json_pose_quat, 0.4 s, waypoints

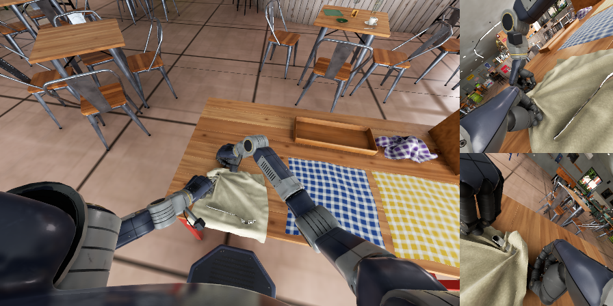R 499 114 -4, 0 0 -100, 33 94 0, 0, tips 18 37 107, 20 52 107, 6 44 65, -10 41 57, -21 40 52. L 353 151 12, 27 -12 -96, -88 36 -29, 0, tips 12 -65 115, 19 -45 122, 4 -42 120, -13 -47 122, -28 -48 110. Base. Head 12 54. Camera 103 16 660, 57 12 -81, 20 -98 0
{"right": {"position": [0.499, 0.114, -0.004], "rotation": [0.000, -0.166, -0.986, 0.000], "gripper": 0.000, "thumb": [0.018, 0.037, 0.107], "index": [0.020, 0.052, 0.107], "middle": [0.006, 0.044, 0.065], "ring": [-0.010, 0.041, 0.057], "little": [-0.021, 0.040, 0.052]}, "left": {"position": [0.353, 0.151, 0.012], "rotation": [0.082, -0.550, 0.822, -0.125], "gripper": 0.000, "thumb": [0.012, -0.065, 0.115], "index": [0.019, -0.045, 0.122], "middle": [0.004, -0.042, 0.120], "ring": [-0.013, -0.047, 0.122], "little": [-0.028, -0.048, 0.110]}, "base": [0.000, 0.000, 0.000], "head": [0.201, 0.949]}

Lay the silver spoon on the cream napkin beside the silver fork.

{"right": {"position": [0.515, 0.108, -0.006], "rotation": [0.000, -0.167, -0.986, 0.001], "thumb": [0.019, 0.049, 0.100], "index": [0.021, 0.042, 0.101], "middle": [0.006, 0.045, 0.063], "little": [-0.021, 0.041, 0.051]}, "left": {"position": [0.353, 0.151, 0.009], "rotation": [0.081, -0.550, 0.822, -0.124], "thumb": [0.019, -0.075, 0.109], "index": [0.020, -0.036, 0.117], "middle": [0.005, -0.041, 0.120]}, "head": [0.199, 0.949]}
